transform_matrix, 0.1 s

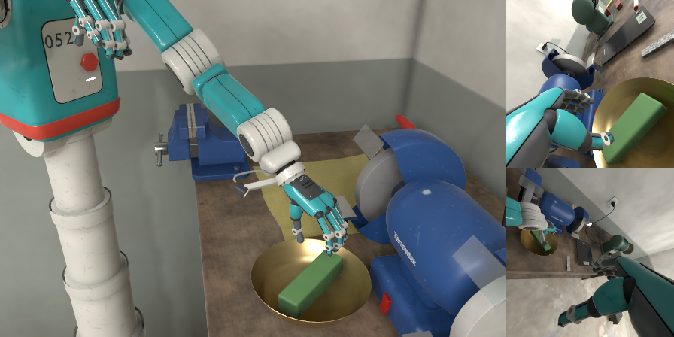R 294 -102 380, 0 0 -100, 100 0 0, 63, tips 10 -8 81, 14 69 82, 3 70 83, -8 70 80, -19 69 68. L 501 39 114, 21 -3 -98, -96 17 -21, 42, tips 10 -5 82, 14 -57 83, 2 -57 82, -8 -57 81, -18 -58 72. Camera 713 -398 492, -52 71 -48, 81 59 0
right matrix: -0.001 1.000 -0.003 0.294 1.000 0.001 -0.001 -0.102 -0.001 -0.003 -1.000 0.380; gripper: 0.063; thumb: 0.010 -0.008 0.081; index: 0.014 0.069 0.082; middle: 0.003 0.070 0.083; ring: -0.008 0.070 0.080; little: -0.019 0.069 0.068
left matrix: -0.168 -0.964 0.206 0.501 -0.986 0.166 -0.026 0.039 -0.009 -0.207 -0.978 0.114; gripper: 0.042; thumb: 0.010 -0.005 0.082; index: 0.014 -0.057 0.083; middle: 0.002 -0.057 0.082; ring: -0.008 -0.057 0.081; little: -0.018 -0.058 0.072

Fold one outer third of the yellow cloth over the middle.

right matrix: -0.001 1.000 -0.002 0.294 1.000 0.001 -0.001 -0.102 -0.001 -0.002 -1.000 0.380
left matrix: -0.155 -0.967 0.203 0.498 -0.988 0.153 -0.025 0.043 -0.007 -0.204 -0.979 0.114; gripper: 0.041; thumb: 0.010 -0.007 0.082; index: 0.014 -0.056 0.083; ring: -0.008 -0.058 0.081
